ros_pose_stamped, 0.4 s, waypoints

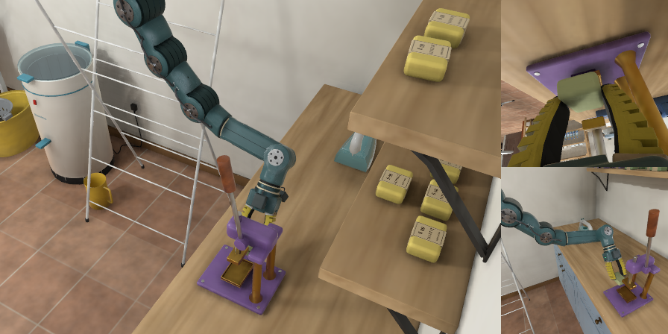R 468 -230 83, -1 -64 -77, 100 -1 0, 43. Camera 838 -987 1110, -33 66 -67, 88 46 2
pose: {position: {x: 0.4682, y: -0.2298, z: 0.0831}, orientation: {x: 0.668, y: 0.661, z: -0.244, w: 0.240}}
gripper: {position: 0.0431}

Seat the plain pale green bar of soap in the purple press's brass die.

pose: {position: {x: 0.4687, y: -0.2893, z: 0.0662}, orientation: {x: 0.666, y: 0.663, z: -0.243, w: 0.243}}
gripper: {position: 0.0342}
